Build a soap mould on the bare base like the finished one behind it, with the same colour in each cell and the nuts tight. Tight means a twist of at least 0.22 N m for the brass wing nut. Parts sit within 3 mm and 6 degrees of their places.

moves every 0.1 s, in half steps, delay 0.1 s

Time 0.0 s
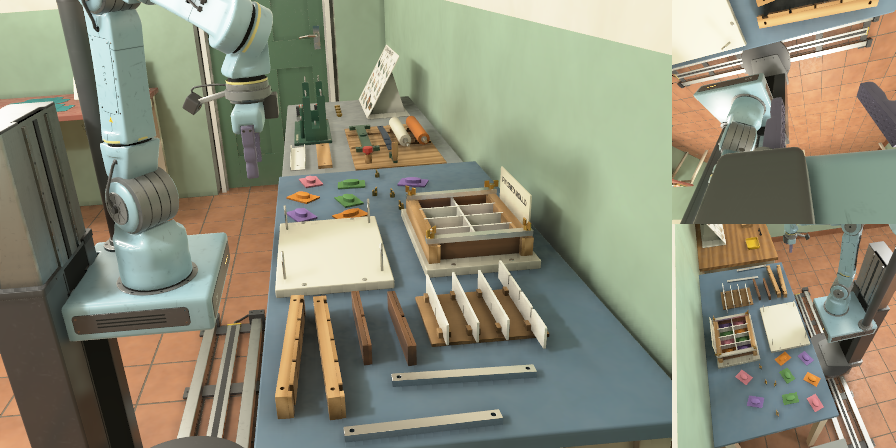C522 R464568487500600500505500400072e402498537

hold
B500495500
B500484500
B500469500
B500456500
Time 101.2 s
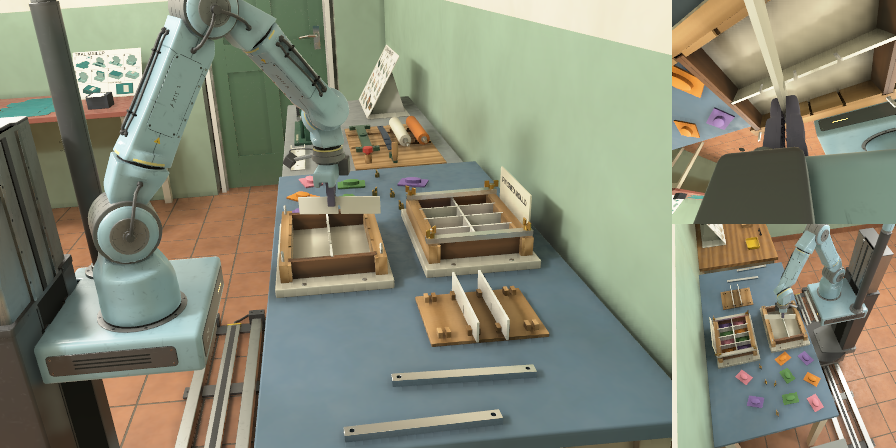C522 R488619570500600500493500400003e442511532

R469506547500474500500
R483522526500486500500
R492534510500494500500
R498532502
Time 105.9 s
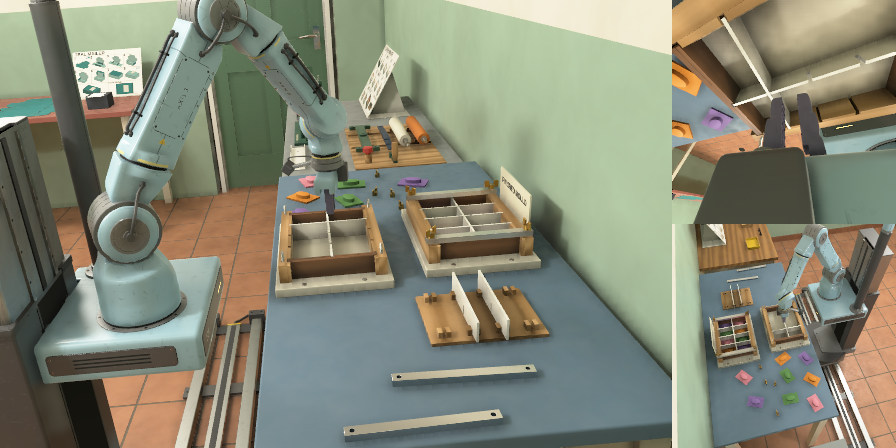C522 R491623568502600501486501401014e446513533

R565502418500544500500
R565502418500546500500
R566502420500544500497
R567502417500544500500
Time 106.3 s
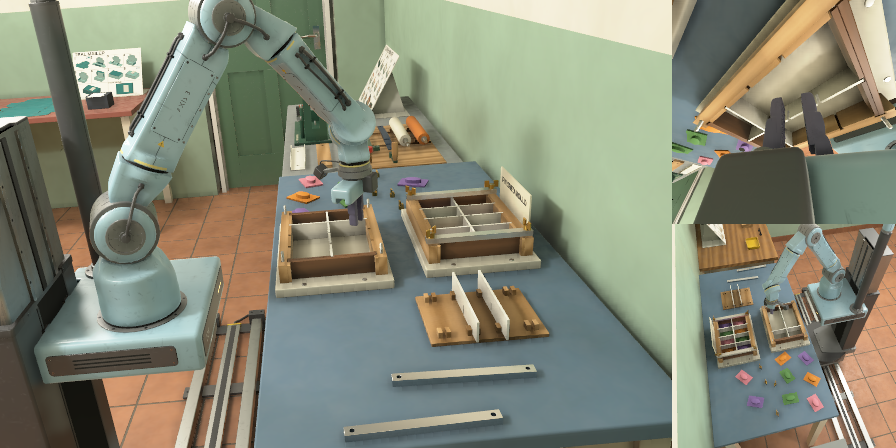C522 R506623549502600501454501411018e451515527

R567500417500546500500
R565500418500544500500
R563502418500544500500
R565502416500544500500
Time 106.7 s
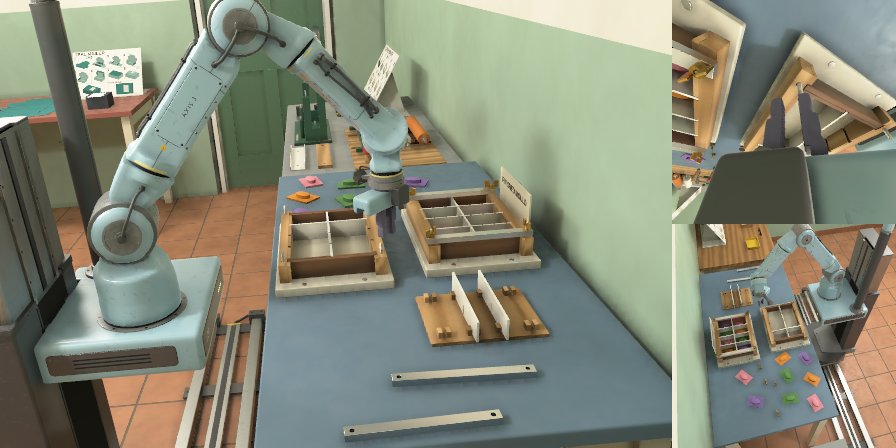C522 R521623531501600500426501432015e458518521

R566500420500544500500
R567500417500544500500
R565500418500544500500
R564500420500542500500
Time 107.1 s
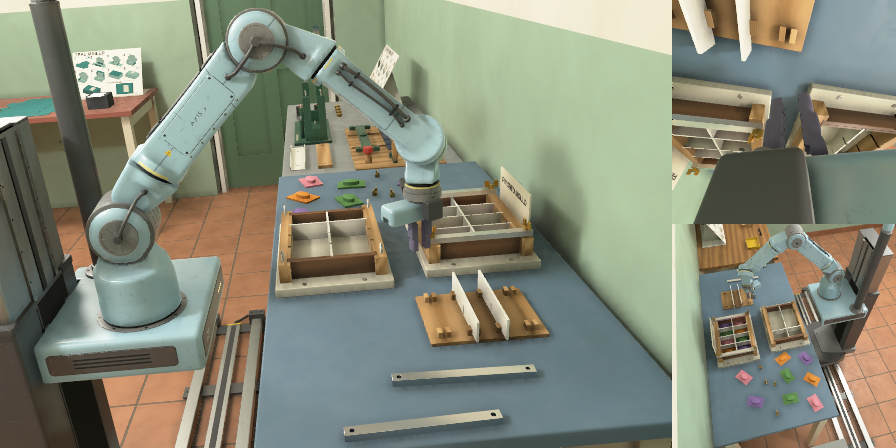C522 R535624512501600500408501461015e467525516

R562502422500542500500
R552508433500536500500
R539516449502526500500
R524528469500516500500
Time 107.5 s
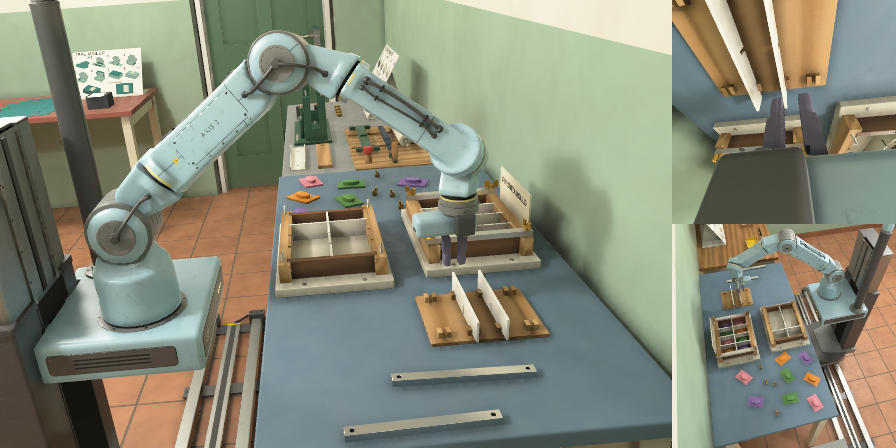C522 R548625497500600500401500489015e476534510

R512540487e520526488
R504540497
R500524500
R500508502
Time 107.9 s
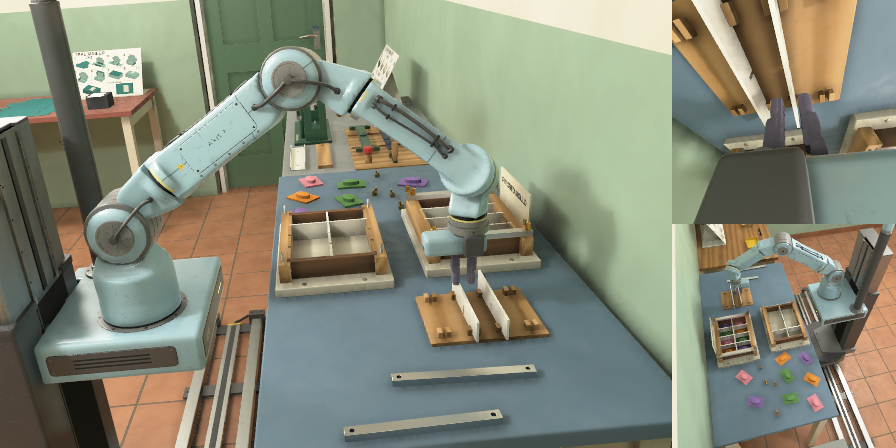C522 R550632494500600500400500494015e481540507

hold
R500502500
hold
R500500500
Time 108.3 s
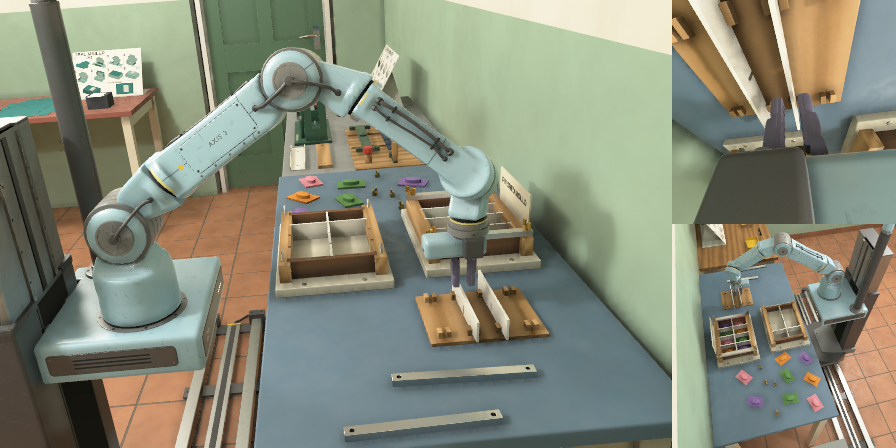C522 R550633494500600500400500494015e481540507

R500504500
R498516498
R496528499502502500500
R496534499
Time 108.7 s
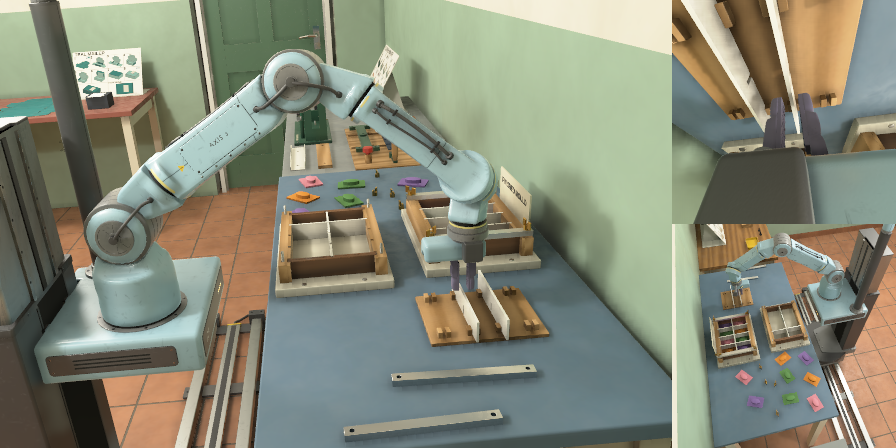C522 R550635494500600500400500494015e481541507

R496530499500500500500
R496516501
R496504501
hold
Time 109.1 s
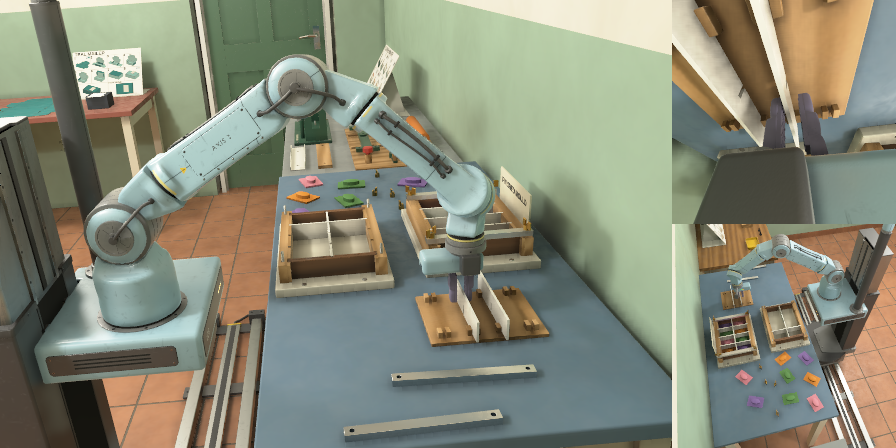C522 R549640494500600500400500495015e483543507

hold
R500500500500500500485
hold
hold
hold
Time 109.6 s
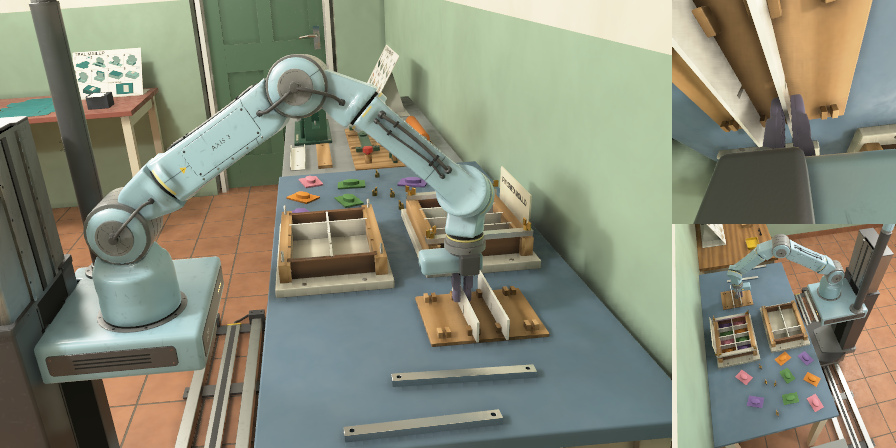C522 R549641494500600500400500495004e483543507

hold
hold
R500498500
R500486500
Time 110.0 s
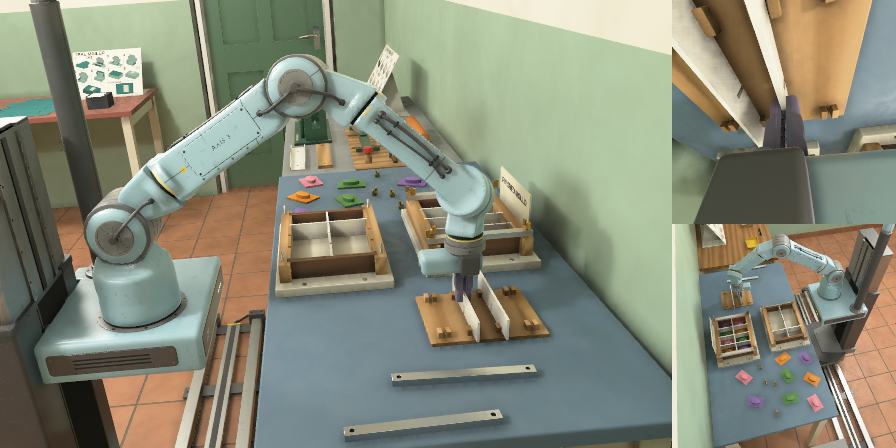C522 R549641494500600500400500495003e483543507

R500474500
R500470500
R500474500
R500486500
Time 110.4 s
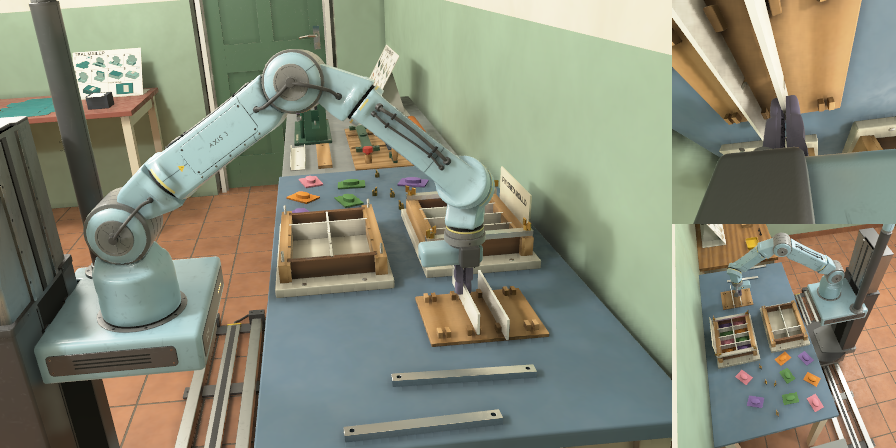C522 R549636494500600500400500495003e481541507

hold
hold
R492478510500494500500
R480456522500486500500
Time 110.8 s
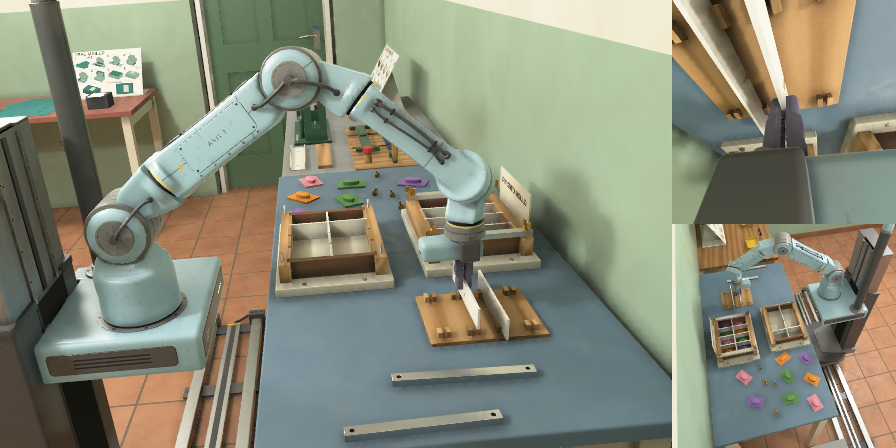C522 R549634494500600500400500495003e481540507

R461440540500474500500
R446438556500464500500
R434450566500456500500
R429468573500450500500
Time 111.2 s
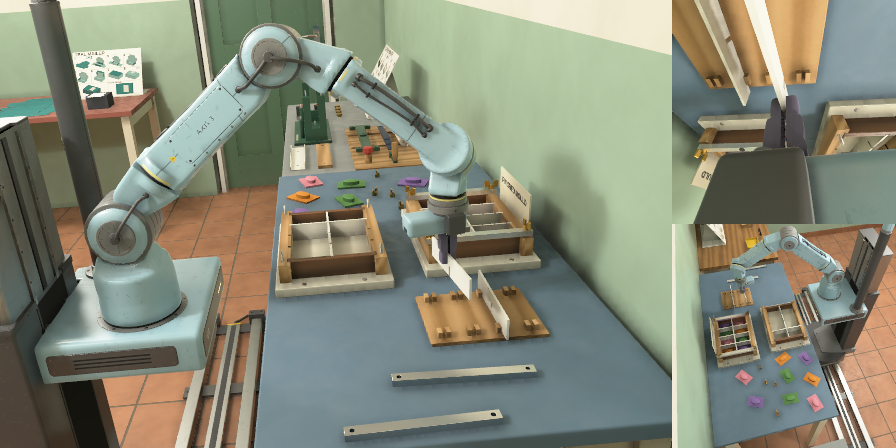C522 R539621504501600501404501472003e468525511

R428486578498450502500
R426494580498448502500
R424500580500446500500
R422500581500446500500
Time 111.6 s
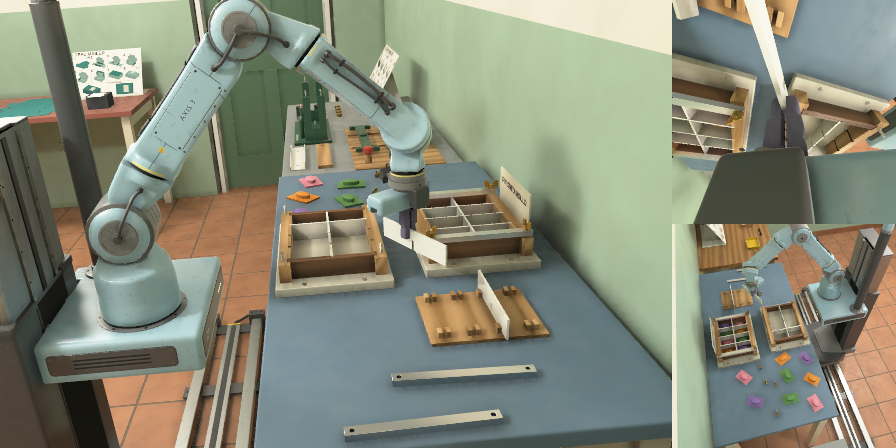C522 R525618519500600500419500441003e459519515

R422500581500448500500
R426500580500448500500
R426498578500446502500
R426498580500448502500
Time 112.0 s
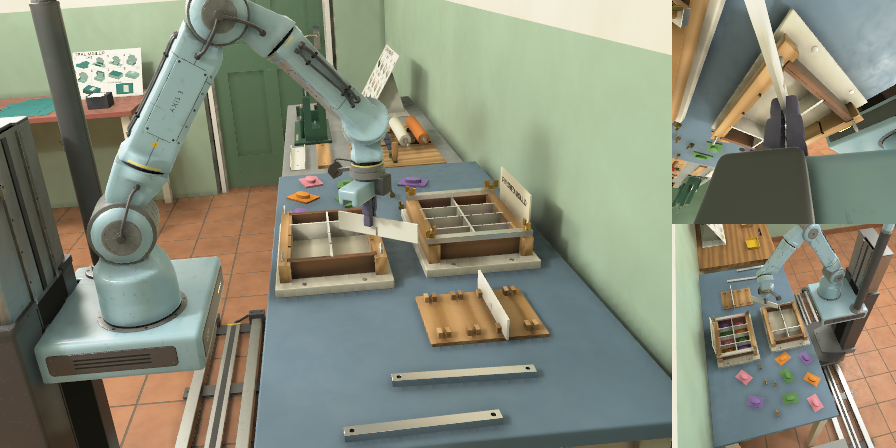C522 R508618537501600500450500414003e449513520

R425498582500448500500
R426500578500448500500
R438500565500456500500
R453504550500466500500
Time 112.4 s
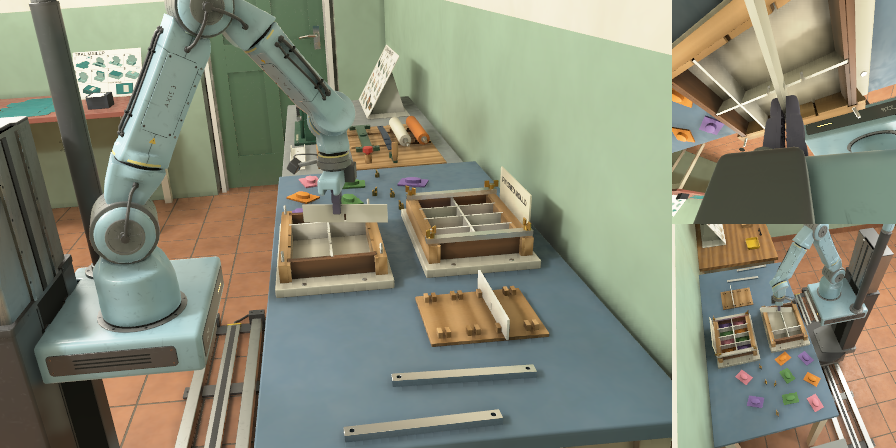C522 R490618556500600500492500400003e441509525

R471518530500480502500
R486532513500490502500
R496532503
R498524500
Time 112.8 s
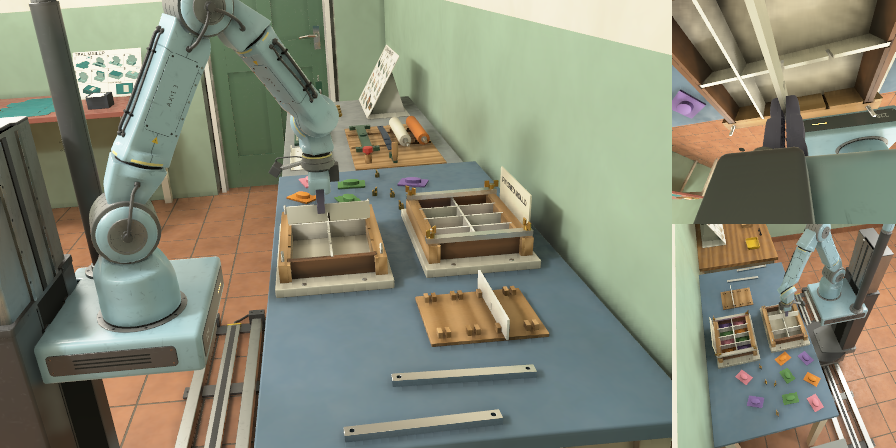C522 R484622562499600500506500400003e442510527

R500514500
hold
hold
hold
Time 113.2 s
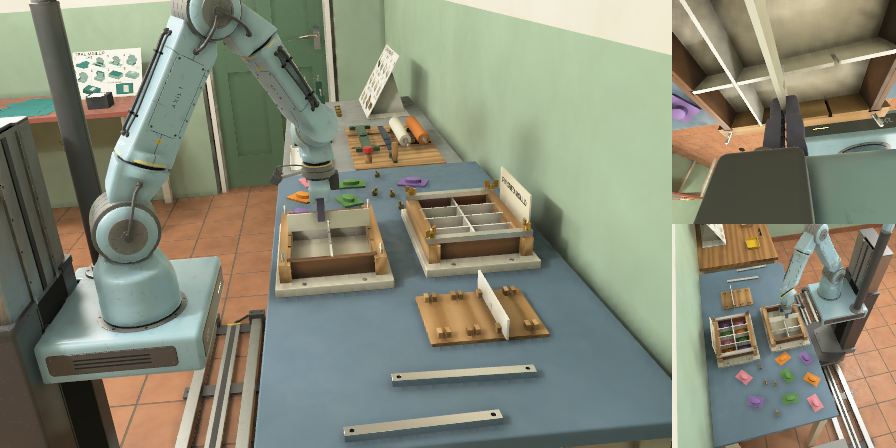C522 R484625562499600500506500400003e444511529

R500504500502500498500
R502508500
R502510500
R500512500
R498512500
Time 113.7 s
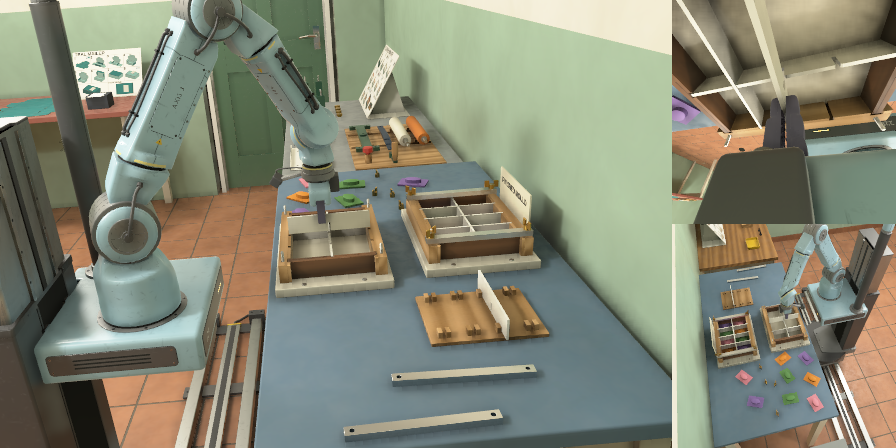C522 R484627562500600501506501400003e445512529

R500508500
R500504500
hold
hold
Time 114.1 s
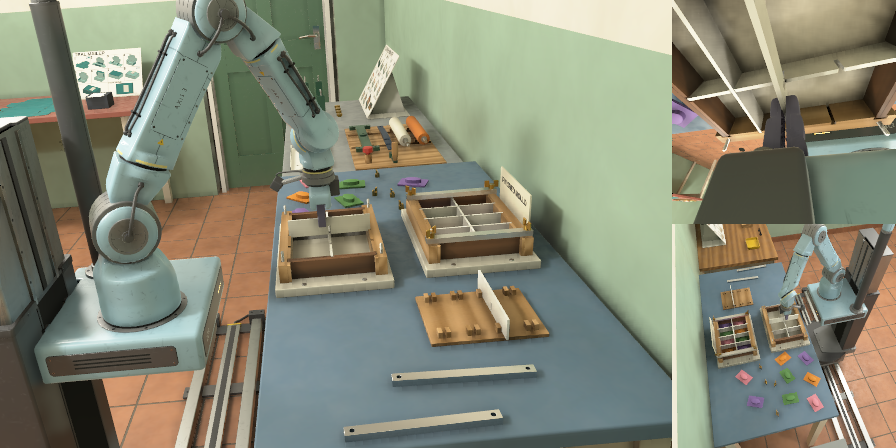C522 R484629562500600501506501400003e446513530

hold
R500508500
R500516500
R500518500
R500514500
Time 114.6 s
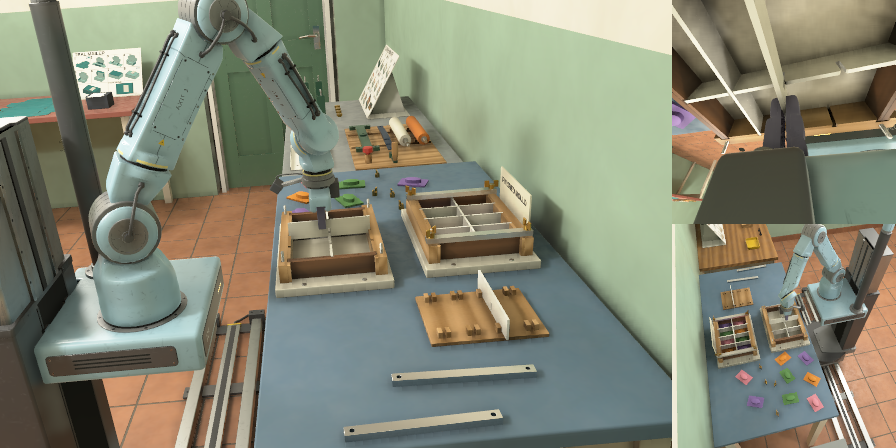C522 R484631562500600501506501400003e447514531

R502508500
R502506500
R500506500
R498506498
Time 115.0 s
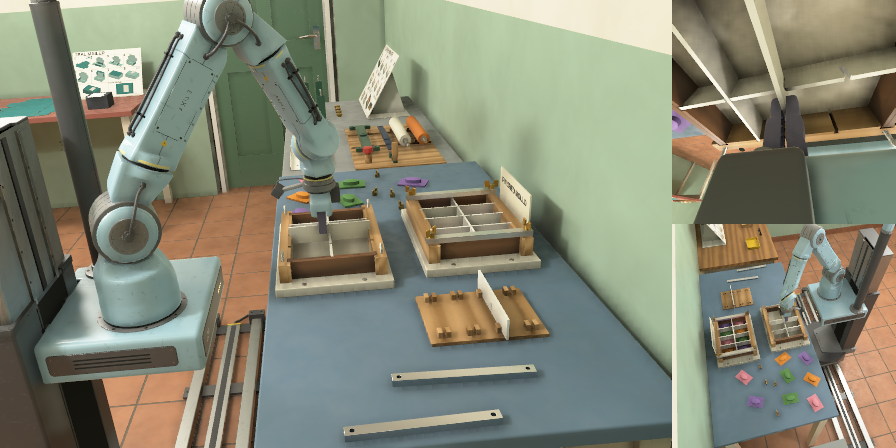C522 R484633562500600501506501400003e449515532

R498514500
R500520500
R502520502
R500514500
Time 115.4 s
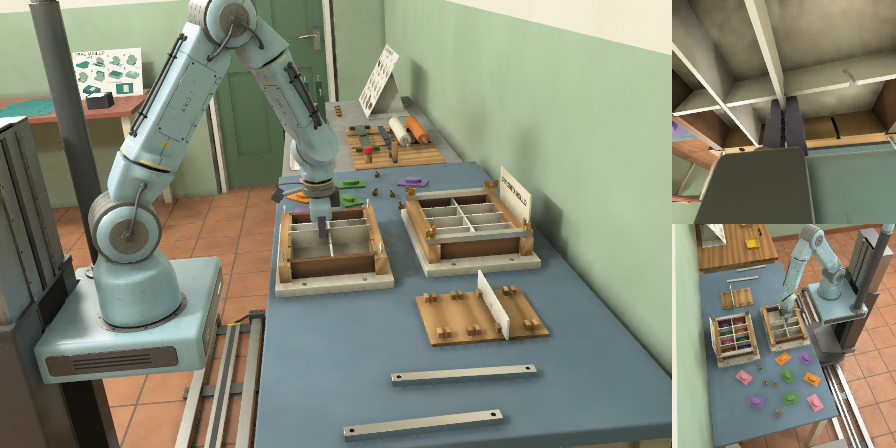C522 R484636562500600501506501400003e450516533

hold
R500502500
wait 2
R500502500500500498514
R500502500500500498508
hold
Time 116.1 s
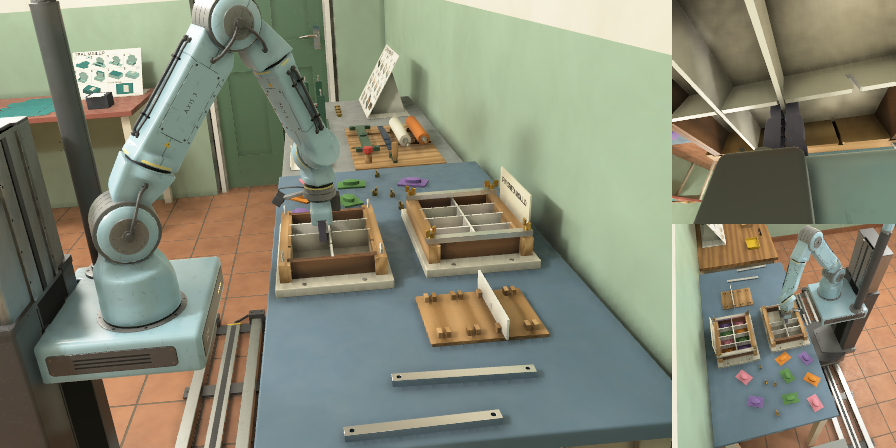C522 R484638562500600501506501400003e452517534

hold
hold
hold
R501498504
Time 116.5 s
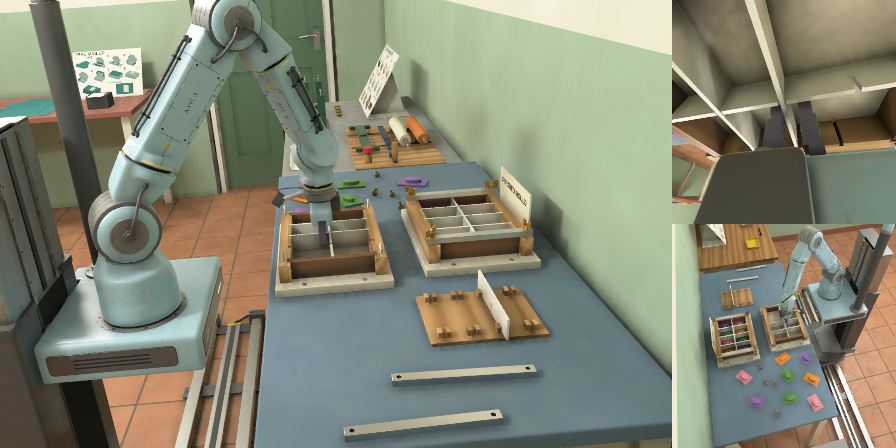C522 R484638562500600501506501400014e452517534

R500494508
R500476508
R500446502
R510434490500506500500
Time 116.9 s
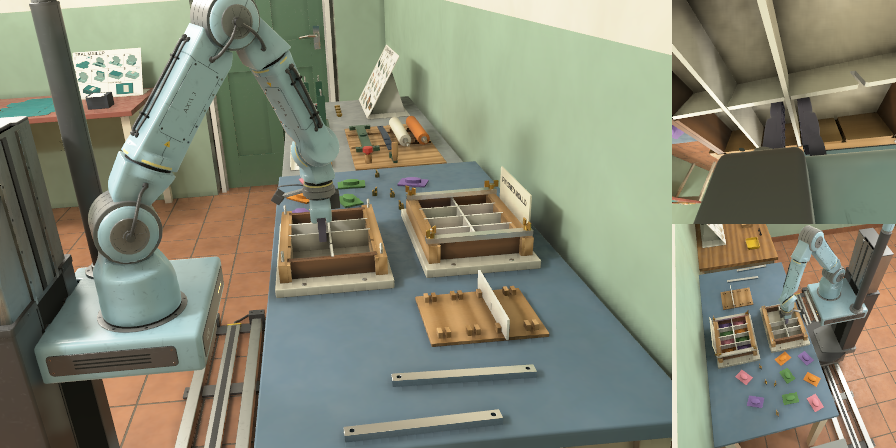C522 R484635563501600500506500400014e450516534

R529446474500518500500
R553468457500530502500e505494464
R568486442500538502500
R577498434500544500504
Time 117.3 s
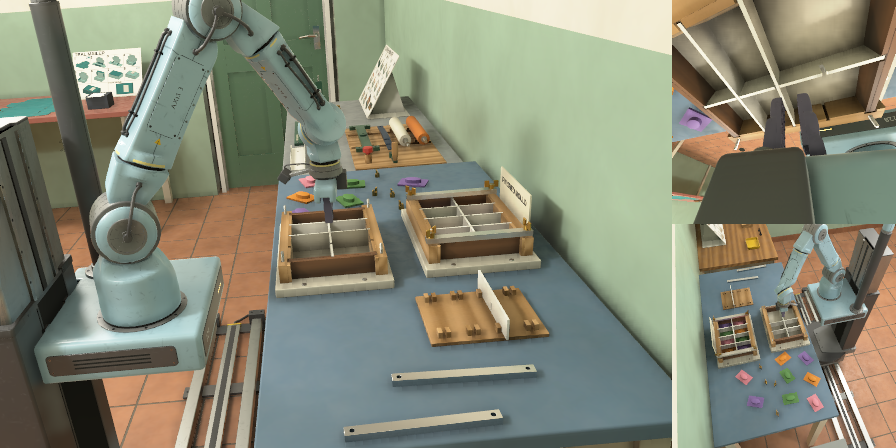C522 R490624558501600501493501400014e446512526

R578502432500546500500
R580502431500544500500
R580500431500546500497
R580500431500546500500
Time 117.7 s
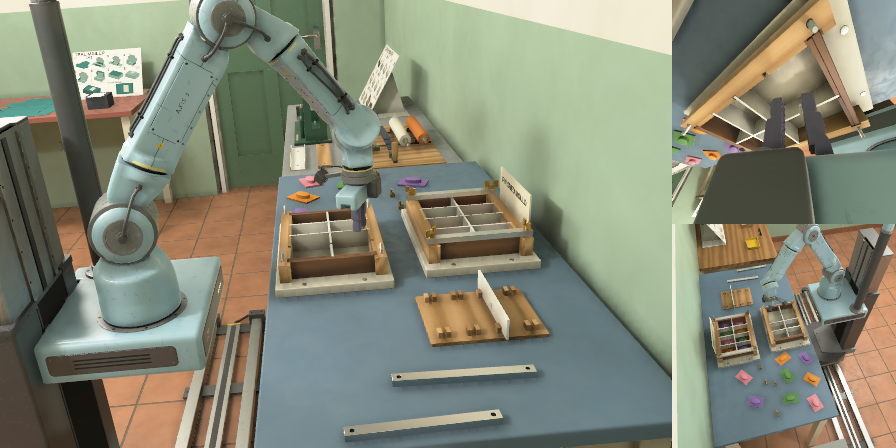C522 R508624543500600501460501408018e453515522

R582500429500546498500
R582500431500546498500
R578500432500544500500
R580502429500546500500
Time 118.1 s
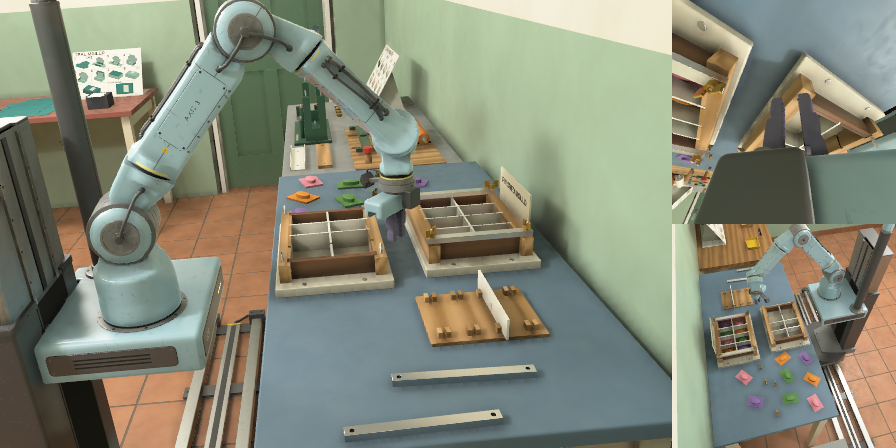C522 R525623527501600500430501428015e462521518

R580502431500546500500
R582500431500546500500
R582500431500546500500
R577500434500544498500
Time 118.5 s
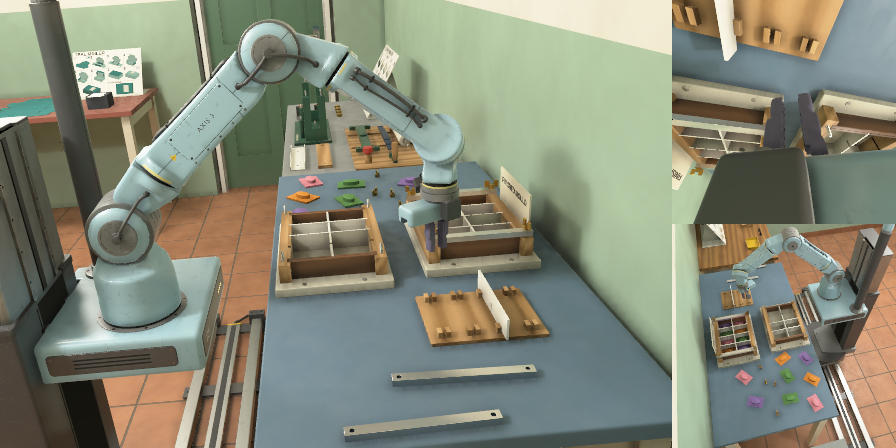C522 R543623512500600500410500457015e473531514

R573500437500542498500
R563506447502534500500
R547518460502526500500
R528530476500516498500
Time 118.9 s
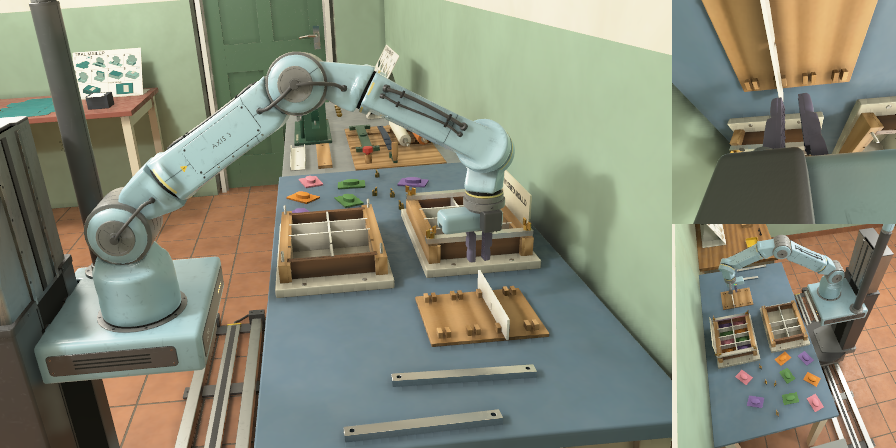C522 R559624498500600501401500487015e484544509

R512542489
R504538497
R500524500500500500500
R500510500
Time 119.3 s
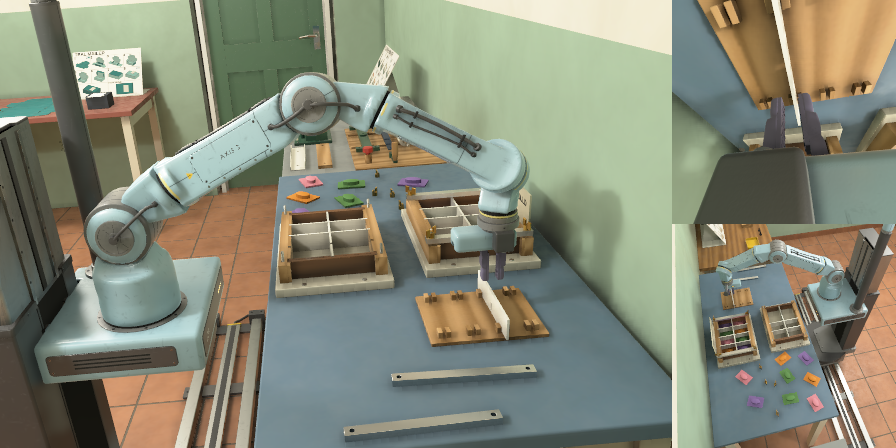C522 R563632494501600500400501494015e488551507

hold
hold
hold
R496510501
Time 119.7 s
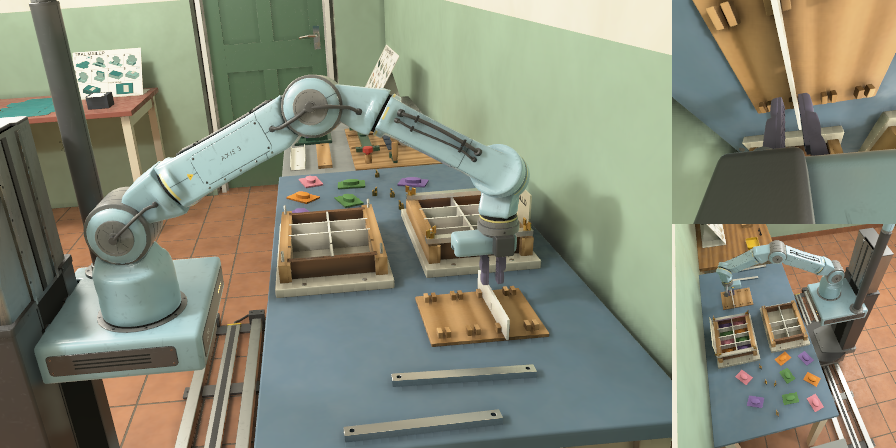C522 R563633494501600500400501494015e488552507

R494524501
R494532501
R494534499
R494526499
